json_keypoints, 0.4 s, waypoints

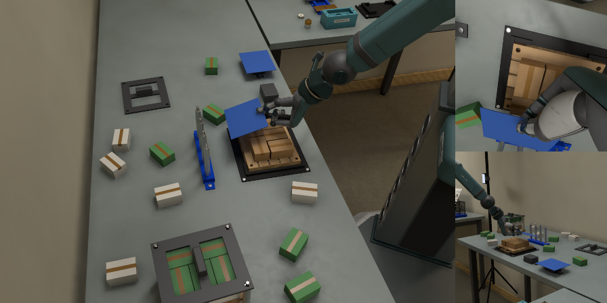R 145 -549 104, 8 -95 -30, 8 31 -95, 0, tips 15 41 125, 17 53 126, 7 45 63. Base. Camera 889 -333 769, -64 -27 -72, -38 92 -1
{"arm": {"points": [135.0, -434.7, 140.0, 143.9, -551.8, 113.5, 145.4, -545.7, 94.5], "thumb": [15.2, 41.0, 124.7], "index": [16.9, 53.1, 126.1], "middle": [6.5, 44.7, 62.8]}, "base": [0.0, 0.0, 0.000]}

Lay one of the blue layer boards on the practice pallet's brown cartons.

{"arm": {"points": [127.6, -366.8, 145.3, 136.1, -484.0, 119.1, 137.7, -477.8, 99.7], "thumb": [16.0, 49.8, 121.2], "index": [18.3, 42.5, 122.4], "middle": [6.5, 44.7, 62.7]}}
